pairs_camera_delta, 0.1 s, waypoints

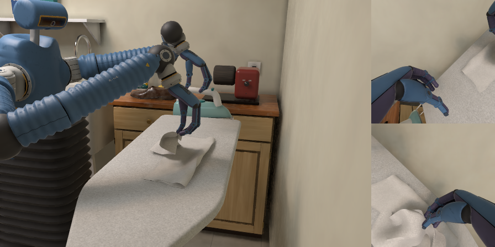R -9 21 1061, -15 94 32, 96 22 -19, 2, tips 15 30 144, 24 48 143, 6 46 142, -10 44 138. L 29 -140 1316, -4 96 29, -97 -11 22, 50, tips 15 -9 144, 23 -74 142, 6 -74 142, -11 -74 137. Camera 1294, 2 -96 -29

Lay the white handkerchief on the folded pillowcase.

R: position x=+27 y=+33 z=+2 rotation rx=+0.4 ry=-0.1 rz=+0.4 grip=-2 thumb thumb_x=+1 thumb_y=+17 thumb_z=-1 index index_x=-2 index_y=-9 index_z=-4 middle middle_x=+0 middle_y=-4 middle_z=-2 ring ring_x=+0 ring_y=-4 ring_z=-2 | L: position x=+0 y=+0 z=+0 rotation rx=+0.1 ry=+0.2 rz=-0.9 grip=+1 thumb thumb_x=+0 thumb_y=+1 thumb_z=+0 index index_x=+0 index_y=+0 index_z=+0 ring ring_x=+0 ring_y=+1 ring_z=+0
